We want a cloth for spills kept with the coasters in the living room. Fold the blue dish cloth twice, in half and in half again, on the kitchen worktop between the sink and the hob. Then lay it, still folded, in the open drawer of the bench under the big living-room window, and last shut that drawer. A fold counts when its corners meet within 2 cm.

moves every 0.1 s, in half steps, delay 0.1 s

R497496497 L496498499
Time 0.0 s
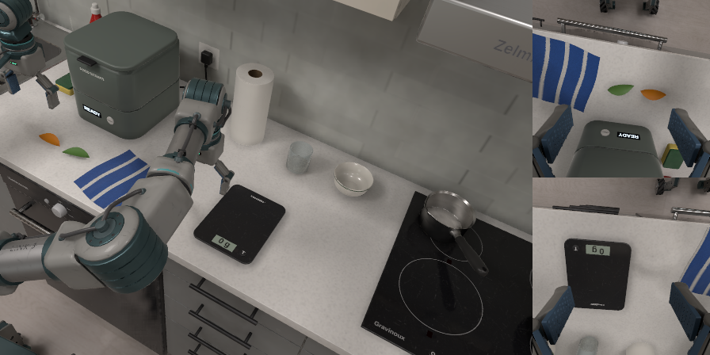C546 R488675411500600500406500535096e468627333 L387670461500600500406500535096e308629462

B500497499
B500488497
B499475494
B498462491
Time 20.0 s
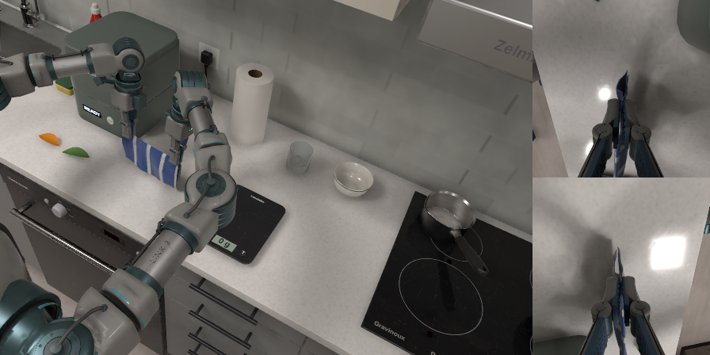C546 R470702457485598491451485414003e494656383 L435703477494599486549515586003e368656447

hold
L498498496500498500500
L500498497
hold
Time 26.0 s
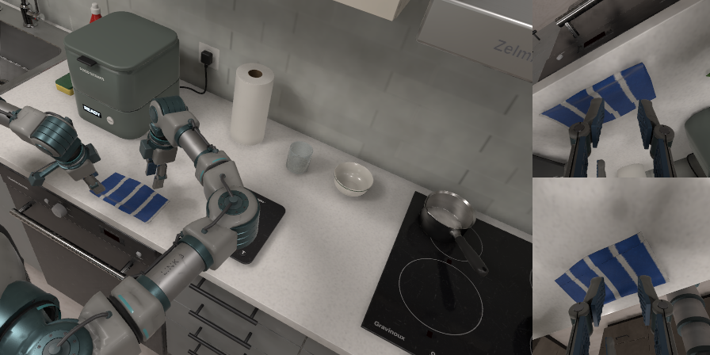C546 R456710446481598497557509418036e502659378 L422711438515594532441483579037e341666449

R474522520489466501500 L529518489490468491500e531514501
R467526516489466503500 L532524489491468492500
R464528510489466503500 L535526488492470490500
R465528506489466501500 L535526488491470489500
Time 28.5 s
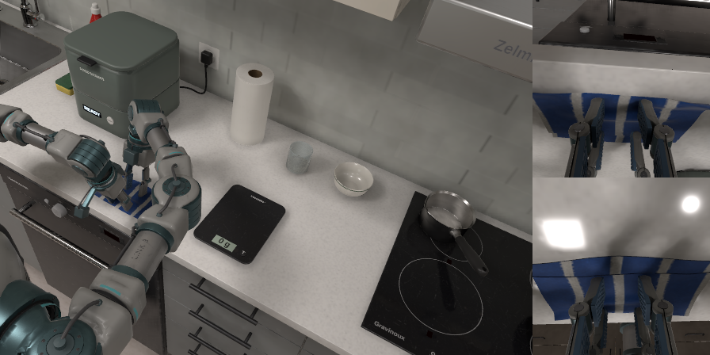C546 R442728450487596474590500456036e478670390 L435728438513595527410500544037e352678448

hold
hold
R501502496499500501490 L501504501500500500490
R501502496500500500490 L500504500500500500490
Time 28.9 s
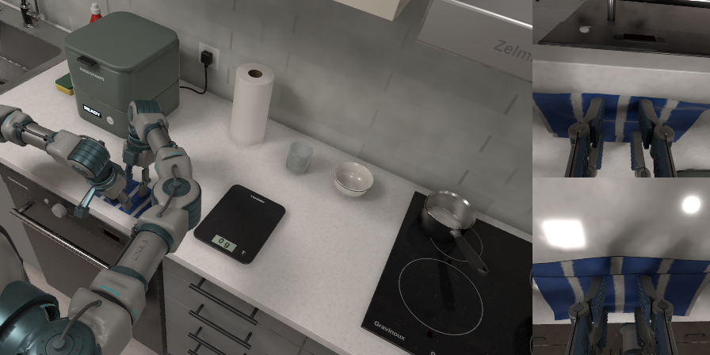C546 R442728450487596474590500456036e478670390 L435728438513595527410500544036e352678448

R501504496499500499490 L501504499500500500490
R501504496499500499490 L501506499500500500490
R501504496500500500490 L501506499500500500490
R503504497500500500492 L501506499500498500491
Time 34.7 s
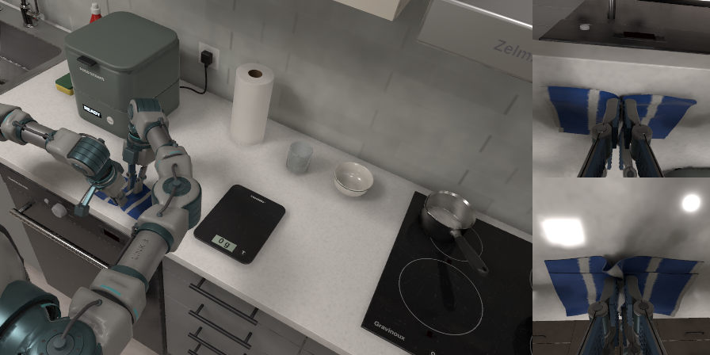C546 R442724451486595473590500456008e478668390 L434725438514595528410500543004e352676449

R491436498 L491436498500500503500
R489436501500500503500 L492436500
R489438503502498507500 L489438503502500507500
R485440505503500511500e489472501 L483440506506500511500
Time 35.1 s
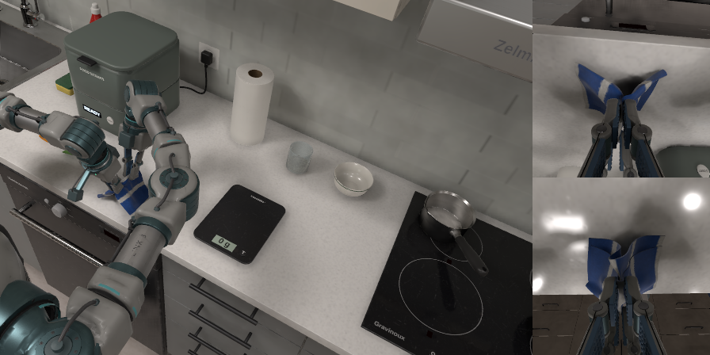C546 R439711452484595473590503456008e476662391 L432711439511595528410498543004e352669449

R473446508508500515500 L475446510508500515500e503444500
R462456515509500519500 L464456513509500519500e490428499
R460470515508500518500 L460470517508500518500
R465486514508500512500 L465484514506500514500e486456495
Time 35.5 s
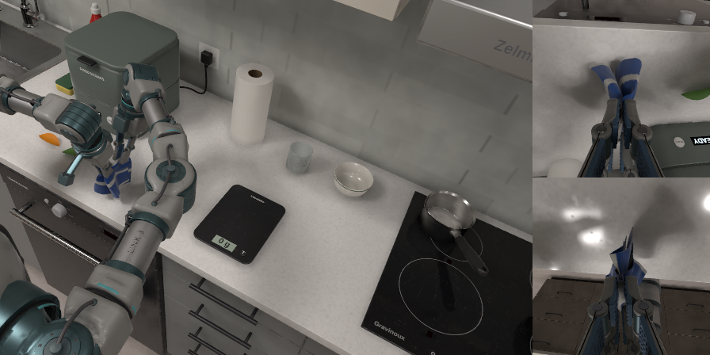C546 R432702455473594479589516457008e474658391 L425702442500594534411485543004e350657449

R478496510505500507500 L476494511505500510500
R492498500502500504500
hold
hold
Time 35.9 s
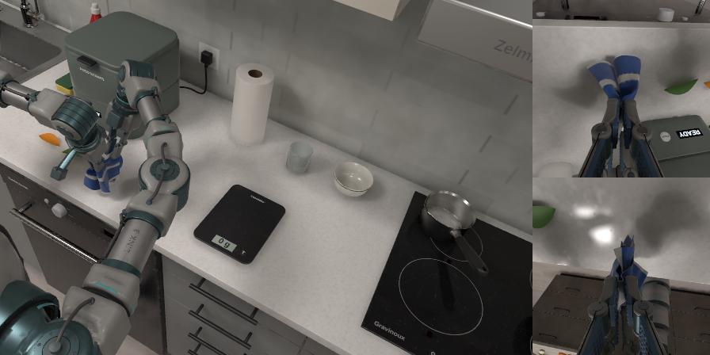C546 R429702457469593480588520457007e472659392 L422702444496593536412480543004e348653449

R501496496 L501496496
hold
hold
hold
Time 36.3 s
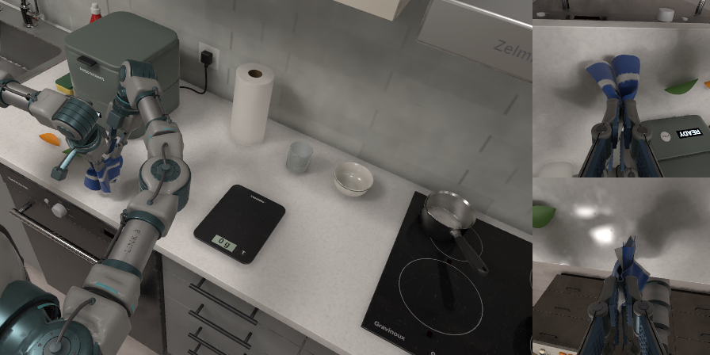C546 R429702457469593480588520457007e472659392 L422702444496593536412480543004e348653449

hold
hold
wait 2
R505494488496500499500 L504494490501500496500
R509492481491500498500 L511488483505500491500
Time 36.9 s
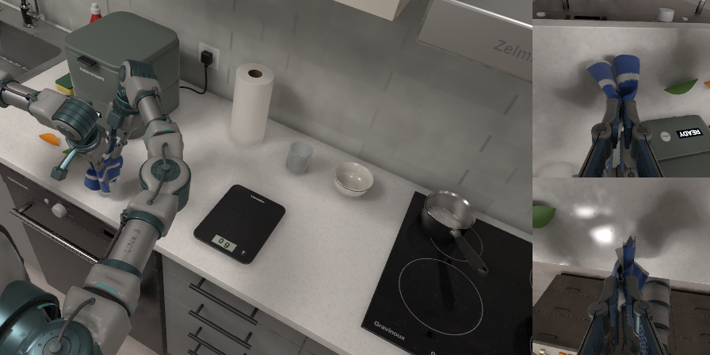C546 R429702456470593480588520457007e472659392 L422702444497593536412480543004e348653449

R513490474487498496500 L514484475508502485500
R518488468484498494500 L518480471511502483500
R520486467483498495500 L517480469512502481500
R518488468483498495500 L517480469509502481500
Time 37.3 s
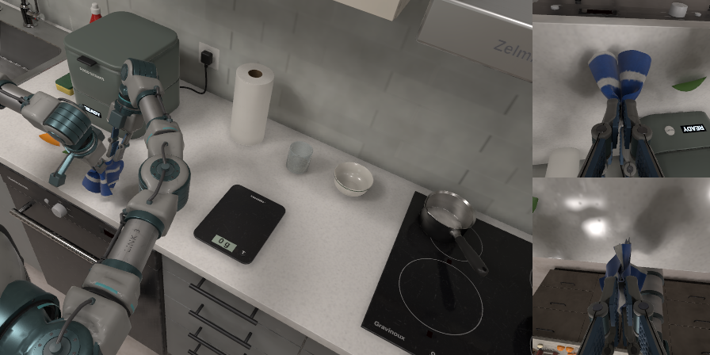C546 R432700452473592470589512456008e472658392 L425699439507591542410488542004e349652448

R514490472486498495500 L514482475506502484500
R510492480490498496500 L512486481505502488500
R506494487494500497500
L503496494501500499500
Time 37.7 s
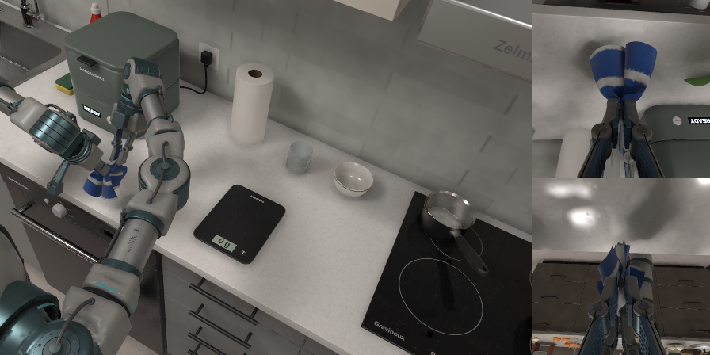C546 R435698447476589461590506457008e472658392 L428696435517587546410495543004e350652448

hold
hold
hold
hold
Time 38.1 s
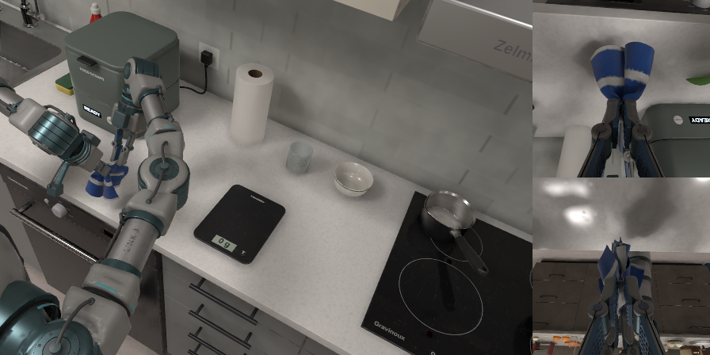C546 R435698447476589461590505456008e472658392 L428696435517587546410495543004e350652448

R500498494
hold
hold
hold
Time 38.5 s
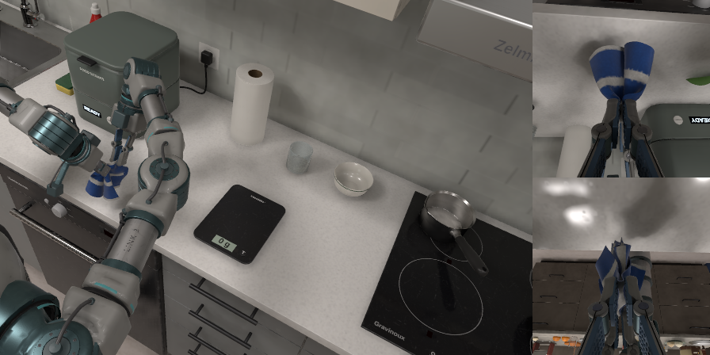C546 R435698447476589461590505456008e472658392 L428696435517587546410495543004e350652448

hold
hold
hold
hold
R497500500504500501500 L497502503499500504500
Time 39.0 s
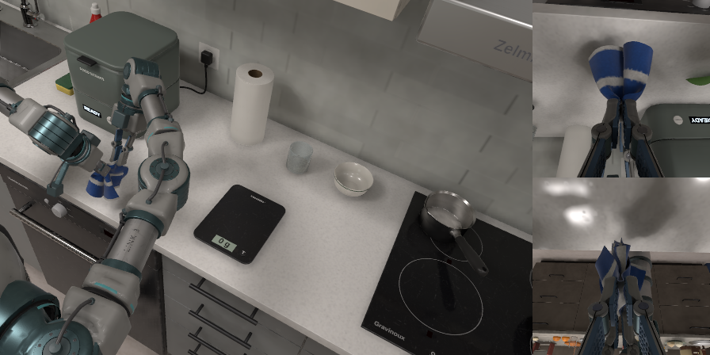C546 R435698447476589461590505456008e472658392 L428696435517587546410495543004e350652448

R492502509509500502500 L492506512496500510500
R488504516513502504500 L487510518492498515500
R483506522517502505500 L483514522489498517500
R484508523519502506500 L483516525490498520500
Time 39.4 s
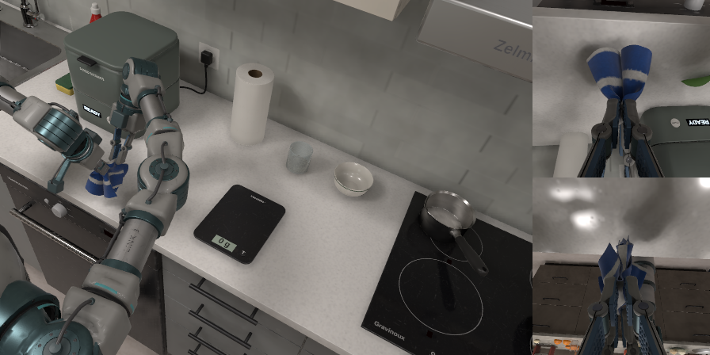C546 R433699450474591468589510456008e472659392 L426698438510590542410490543004e348653448

R484508523519502506500 L484514523491498519500
R487504518516502506500 L487510518494498516500
R492502512510500504500e494498500 L491506510495500512500
R497500503507500501500 L496502504497500506500e500498500
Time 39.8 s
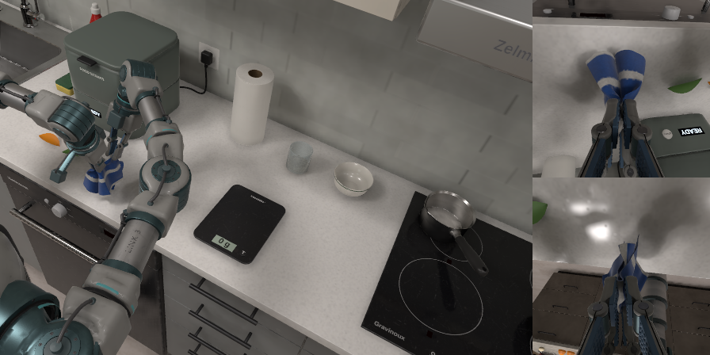C546 R429701456470593479588519457007e472659392 L422701444498593536411481542004e348654449

hold
hold
R500500494
hold
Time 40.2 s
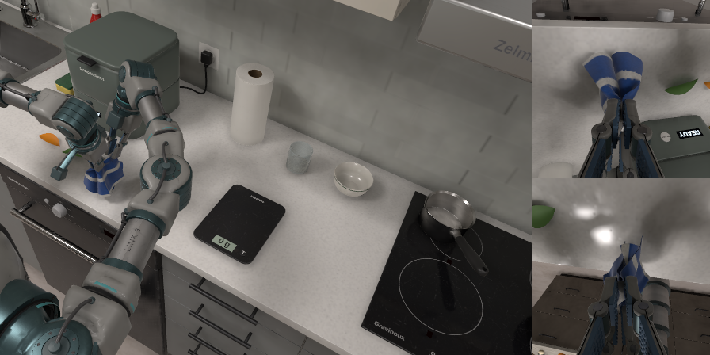C546 R429702456470593481588520457007e473658391 L422702444496593536412480543004e348653449

hold
hold
hold
hold
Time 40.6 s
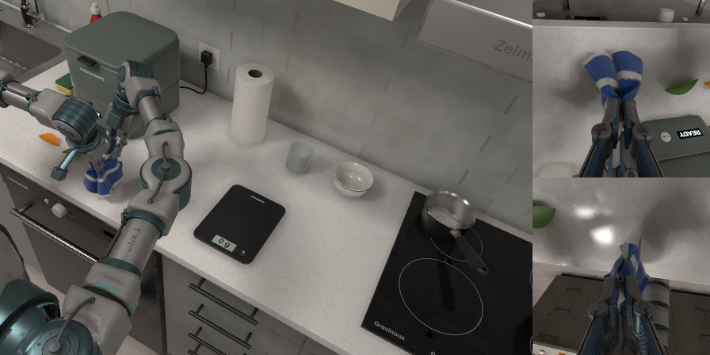C546 R429702456470593481588520457007e473658391 L422702444496593536412480543004e348653449

hold
R509488490497500497500 L509488490497500497500
R519480479495500493500 L517478481495500493500
R530476467494500489500 L528474469497500489500
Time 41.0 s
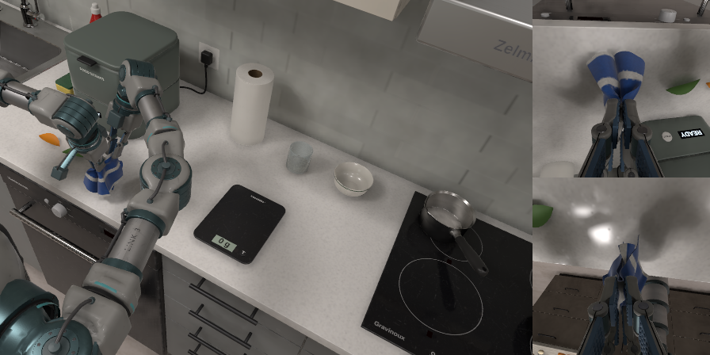C546 R431700455472594479589517457008e474657391 L424700443499594534411483543004e349652448

R538476459491500486500 L538474461494500486500
R543482455487500488500 L543478458492500485500
R543490455484500488500 L543486458492500485500
R535496462485498492500 L535492464494500486500
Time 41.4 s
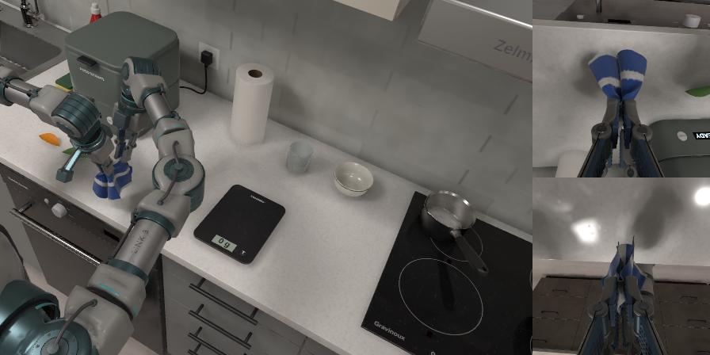C546 R439697447481594471590505456008e481655389 L432696435509595529410495543004e355652448

R526496472488498495500 L524494473495500490500
R512498484e497496500 L513496485e504506501
R504498493 Le500496500
hold
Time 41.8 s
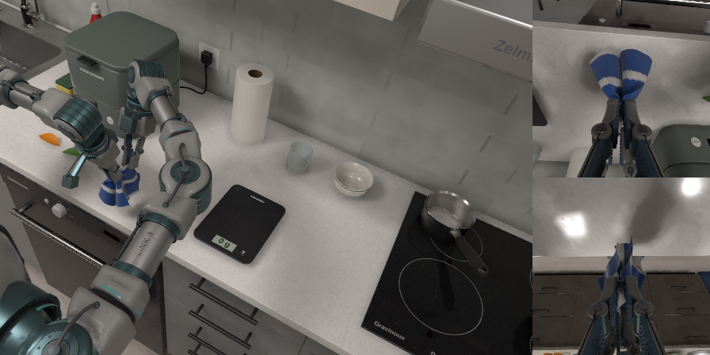C546 R443697443483593466590501457008e483654388 L436696431513595527410500543004e357652448

hold
hold
hold
hold
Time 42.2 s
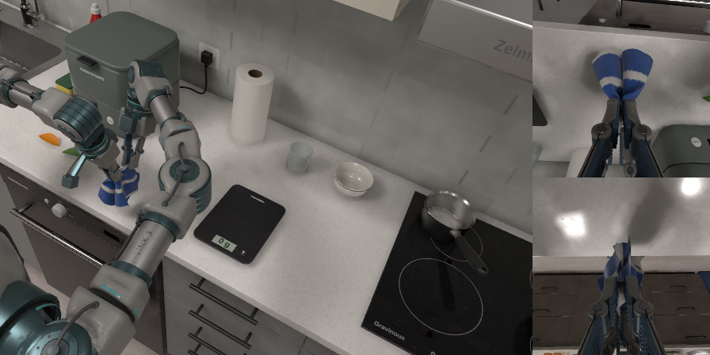C546 R443697443483593466590501457008e483653388 L436696431513595527410500543004e356652448

R500500494497500500540
R500502494496500502540
R501506496496500502540
R501506499496500502500
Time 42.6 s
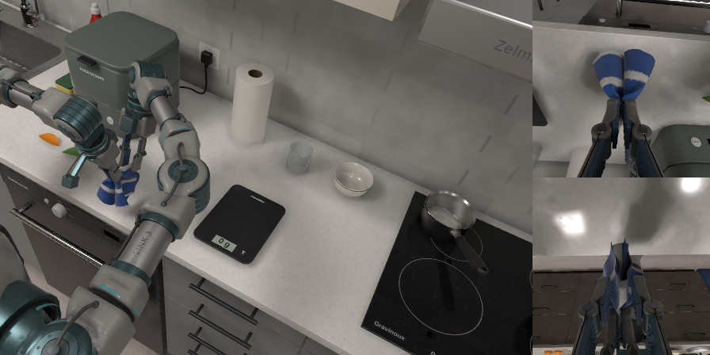C546 R443698443482592464590500457041e482654388 L436696431513595527410500543004e356652448

R505504507496500502500
R509502514496500502500
R511502518497500503500
R509500514499500501500
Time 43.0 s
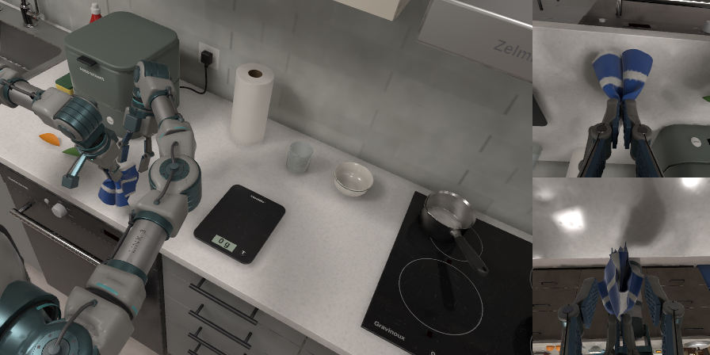C546 R444699447481590461590500456050e476656390 L436696431513595527410500543004e357652448

R506498505
hold
R500496494500500500500
hold
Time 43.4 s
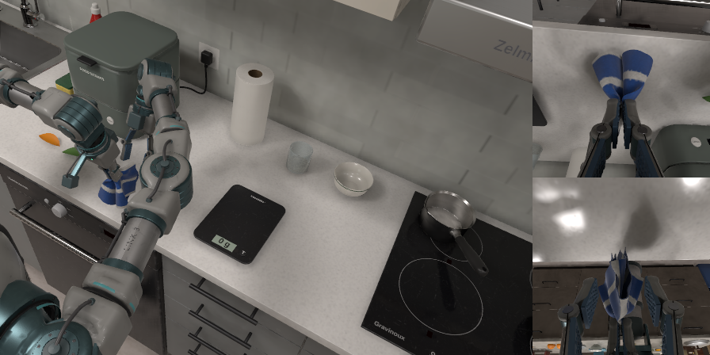C546 R445699448481590460590500456050e473656391 L436696431513595527410500543004e357652448

hold
R504498496499504501500 L500496497496504502500
R508498494497508503500 L501496499492508506500
R511500491496512504500 L501498499489512509500
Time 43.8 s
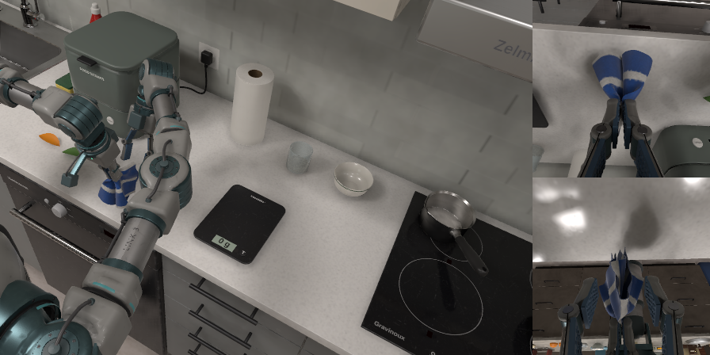C546 R446699448479589460589500454050e474657391 L436695432512596524411499546004e356652448

R514502491493514505500 L503498497486514512500
R514504491493516505500 L504498498485516511500
R512504492493516505500 L503496500485516511500
R512502492492518506500 L501496499484516512500
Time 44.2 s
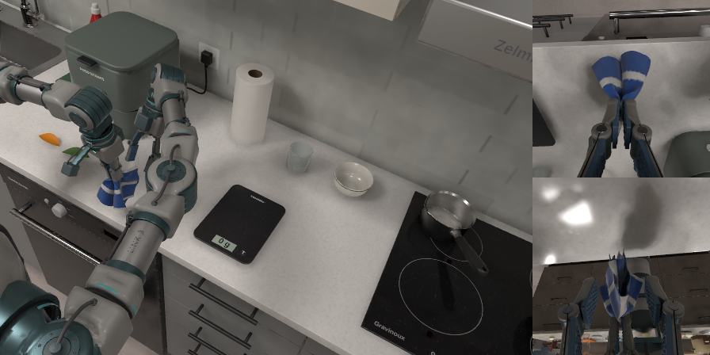C546 R448701448471586458583501444050e476659391 L436696432506599512417498556004e358653448

R511500491493518507500 L501496499484516512500
R514502491495516506500 L503498500486516512500
R514504491493516505500 L504498498486516512500
R512502492492516506500 L501496499484516512500
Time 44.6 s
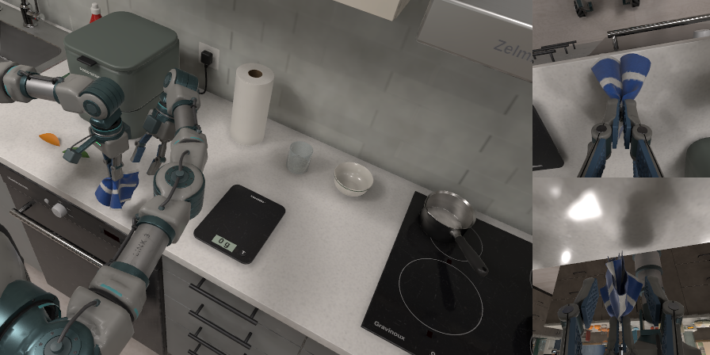C546 R451702447462582458575501434050e480661390 L437696432497600500425498566004e361655448

R512502492492516506500 L501496499485516511500
R510500492494512503500e497508503 L501498499489514509500e514484497
R507500493497510503500e504504498 L501496499493510507500
R502498491 L500494497e506488497
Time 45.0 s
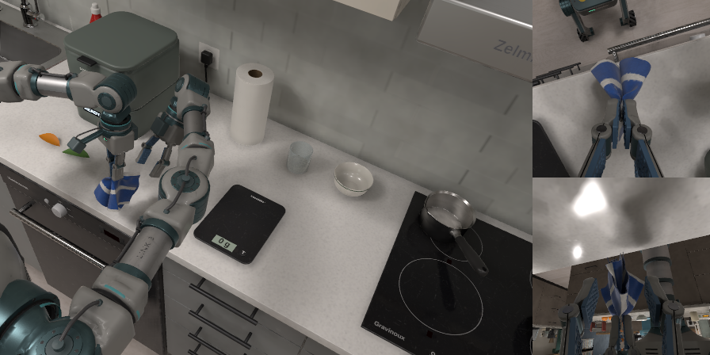C546 R453702447455579458568500427050e482662389 L437695433490599491432500573004e364653447

Le501494499
L500496497500500500500
hold
hold
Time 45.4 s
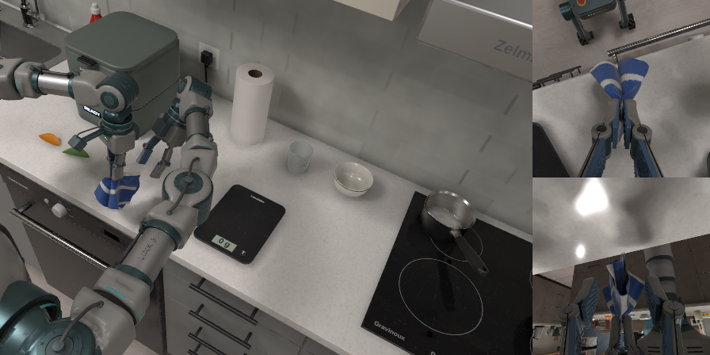C546 R453702447454579459567500426050e483663388 L437695433489599491432500574004e364652447

hold
hold
hold
hold
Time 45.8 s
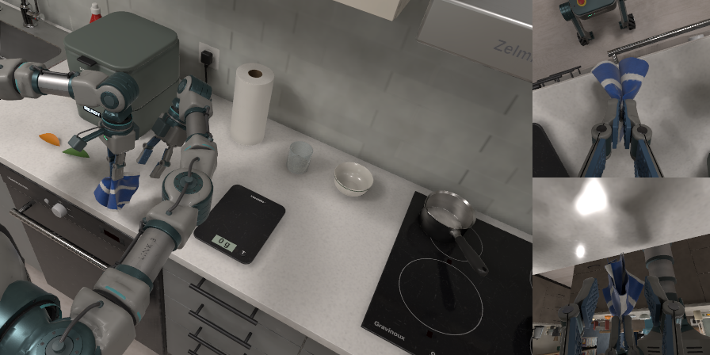C546 R453702447454579459567500426050e483663388 L437695433489599491432500574004e364652447

hold
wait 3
R495504493497500503500
R491514492496500504500
R488524492495500506500
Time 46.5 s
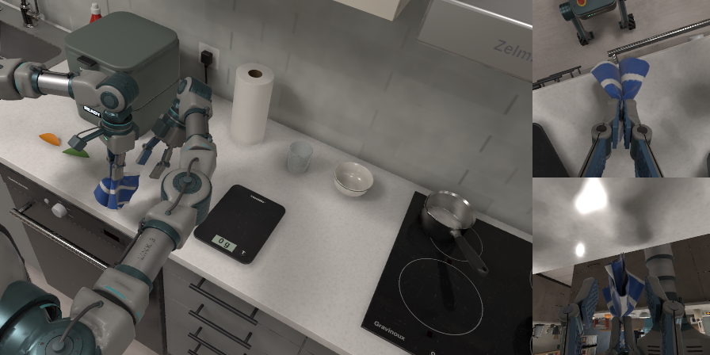C546 R452704446453577457567500426050e482664389 L437695433489599491432500574004e364652447

R487526491493500507500
R488522489495500506500
R491516489496500504500
R494508492 L500496497
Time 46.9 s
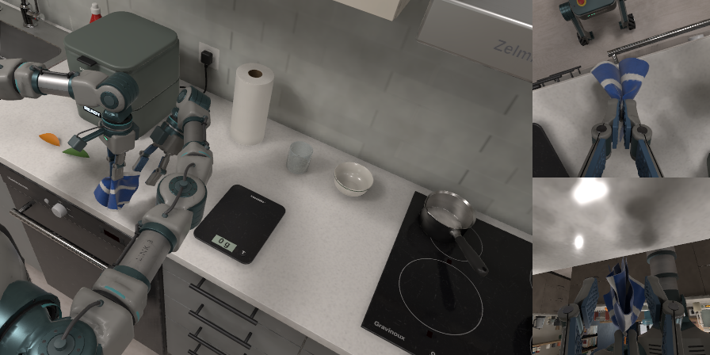C546 R450709445450573454567500426050e480668390 L437695433489599491432500574004e364652447

hold
hold
hold
hold
hold
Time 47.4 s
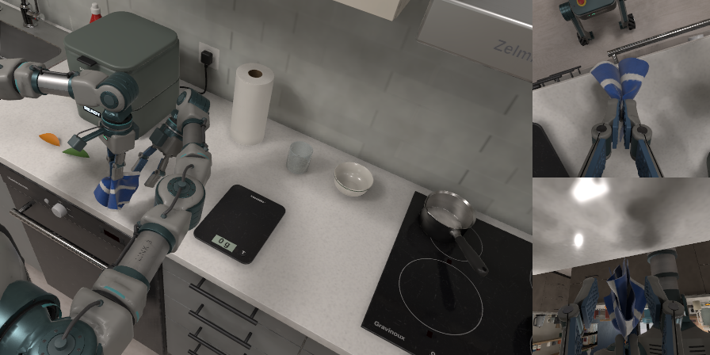C546 R450710446450573454567500426050e479669390 L437695433489599491432500574004e364652447

R500496492
hold
hold
R500496494
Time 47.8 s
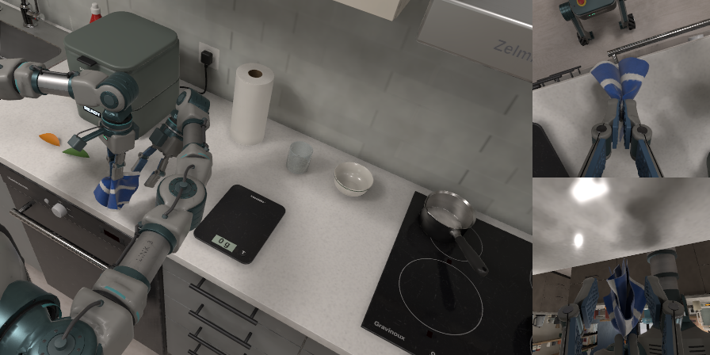C546 R450710445450573454567500426050e480669390 L437695433489599491432500574004e364652447

hold
hold
R492506490
R487514488
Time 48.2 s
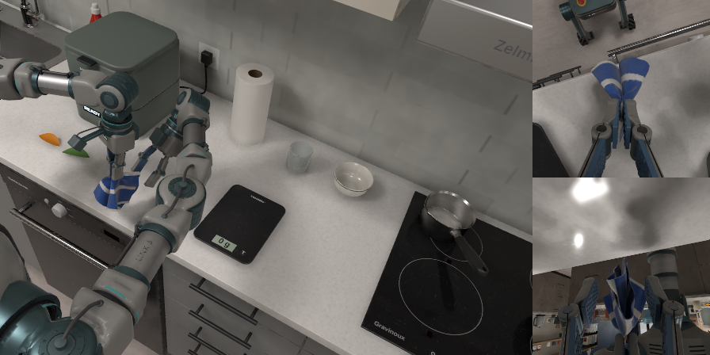C546 R450710445450573454567500426050e480669390 L437695433489599491432500574004e364652447

R485516487
R485514489
R487512491
R491508492
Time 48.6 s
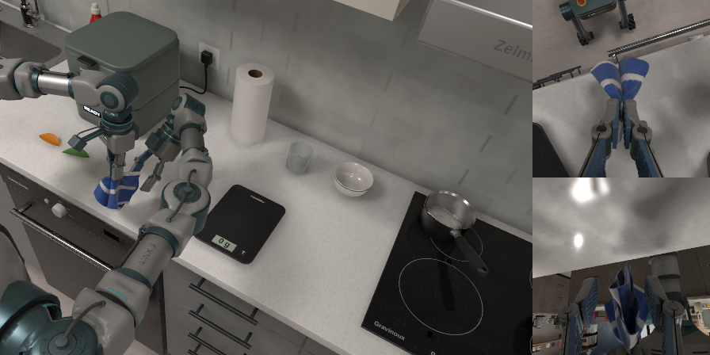C546 R446714444450573454568500426050e482672389 L437695433489599491432500574004e364652447

hold
hold
hold
hold
R500496494500500500460
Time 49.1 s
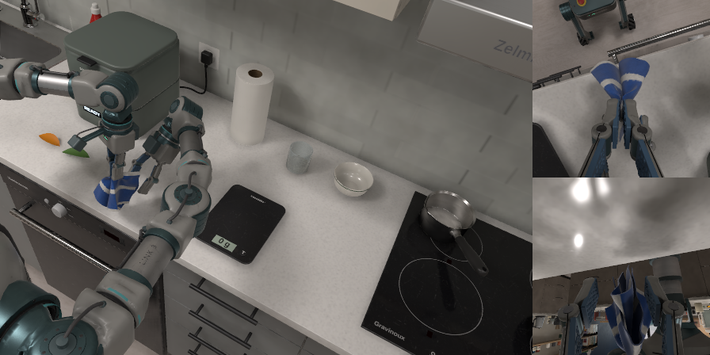C546 R446715444450573454567500426050e482672389 L437695433489599491432500574004e364652447

R500496494500500500460
R500496494500500500460
R500498494500500500460
hold
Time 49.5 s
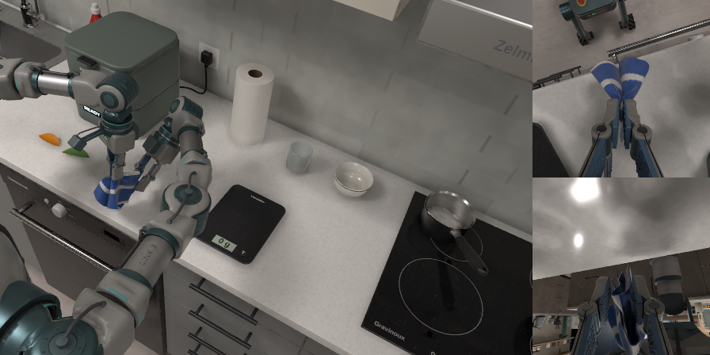C546 R446715444450573453567499426003e482672389 L437695433489599491432500574004e364652447

hold
hold
hold
hold
